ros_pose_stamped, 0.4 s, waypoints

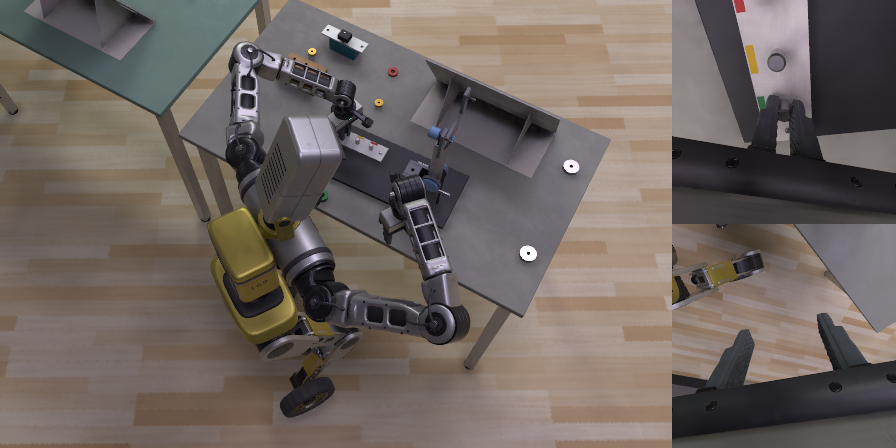R 289 -151 334, 0 0 -100, 100 0 0, 66. L 395 335 42, 0 0 -100, -97 -23 0, 13. Base. Camera -174 -711 1826, 20 39 -90, 88 -47 -1
right_pose: {position: {x: 0.2888, y: -0.1510, z: 0.3340}, orientation: {x: -0.708, y: -0.706, z: -0.002, w: 0.001}}
right_gripper: {position: 0.0658}
left_pose: {position: {x: 0.3955, y: 0.3351, z: 0.0423}, orientation: {x: -0.784, y: 0.621, z: -0.001, w: 0.002}}
left_gripper: {position: 0.0127}
base: {forward: 0.0000, left: 0.0000, turn_left: 0.000}

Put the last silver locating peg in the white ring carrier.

right_pose: {position: {x: 0.2890, y: -0.1509, z: 0.3339}, orientation: {x: -0.708, y: -0.706, z: -0.001, w: 0.001}}
left_pose: {position: {x: 0.3954, y: 0.3351, z: 0.0414}, orientation: {x: -0.784, y: 0.621, z: -0.001, w: 0.001}}
left_gripper: {position: 0.0527}
base: {forward: -0.0001, left: 0.0000, turn_left: 0.000}
